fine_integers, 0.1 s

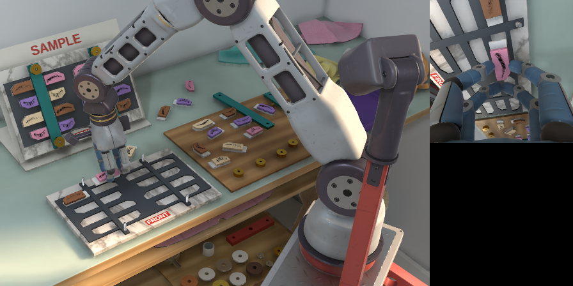R 822 38 63, -7 -11 -99, 80 -60 1, 19, tips 18 -17 146, 18 19 146, -18 7 142, -18 -7 142. Base. Camera 94 1056 1051, 34 -73 -59, -89 -46 5
82214,3759,6325,27498,13647,-1685,1934,1839,-1676,14624,1842,1858,14599,-1842,713,14219,-1842,-708,14218,0,0,0

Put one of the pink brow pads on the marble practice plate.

82174,3616,4754,27204,14394,-1505,374,1839,0,13919,1842,-548,13548,-1842,-392,13668,-1842,397,13667,8,15,1
